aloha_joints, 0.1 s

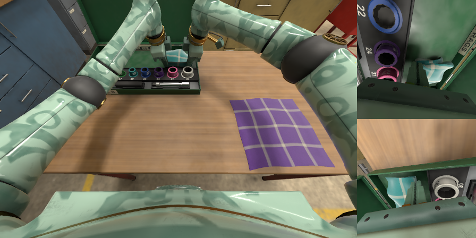R joints 100 12 -84 61 104 -91 -15, 684 -50 38, 28 14 -95, -96 0 -28, 3. L joints 80 5 -44 64 81 -117 -14, 684 59 40, 29 -15 -95, 96 0 29, 4. Torso joints 218. Base. Head 0 60. Camera 187 0 384, 50 0 -87, 0 -100 0
[1.405, 0.081, -0.768, 1.109, 1.418, -2.038, -0.239, 0.03, 1.738, 0.206, -1.464, 1.073, 1.808, -1.584, -0.254, 0.02, 0.218, 0.000, 0.000, 0.000, -0.001, 1.051]

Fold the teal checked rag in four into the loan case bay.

[1.404, 0.080, -0.769, 1.107, 1.420, -2.040, -0.237, 0.00, 1.737, 0.205, -1.464, 1.070, 1.810, -1.587, -0.254, 0.00, 0.218, 0.000, 0.000, 0.000, -0.001, 1.051]
